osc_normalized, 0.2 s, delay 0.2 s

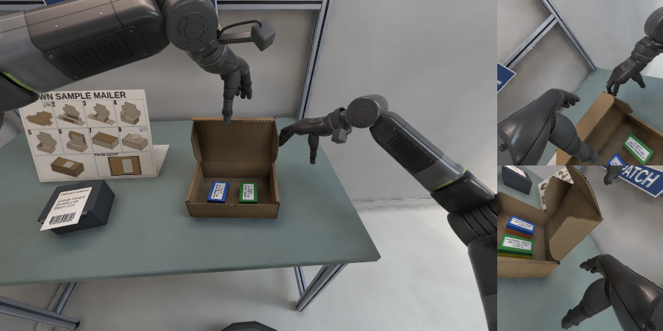R 568 -189 103, 11 13 -99, 63 76 17, 96, tips 15 -12 123, 21 103 125, 4 107 125, -12 107 122, -28 105 102. L 529 -11 279, 7 -4 -100, -90 42 -8, 96, tips 15 12 123, 21 -106 124, 4 -106 126, -13 -107 122, -28 -103 103. Base. Head -4 40. Camera 104 -7 493, 72 -5 -69, -7 -100 0

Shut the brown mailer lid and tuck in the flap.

[0.000, 0.000, 0.000, 0.000, 0.000, 0.000, -1.00, 0.000, 0.000, 0.000, 0.000, 0.000, 0.000, 0.000, 0.000, 0.000, 0.000, 0.000, 0.000, 0.000, 0.000, 0.000, 0.004, 0.000, -0.005, 0.000, 0.000, 0.000, -1.00, 0.000, 0.000, 0.000, 0.000, 0.000, 0.000, 0.000, 0.000, 0.000, 0.000, 0.000, 0.000, 0.000, 0.000, 0.000, 0.000, 0.000, 0.000, 0.000, 0.000]
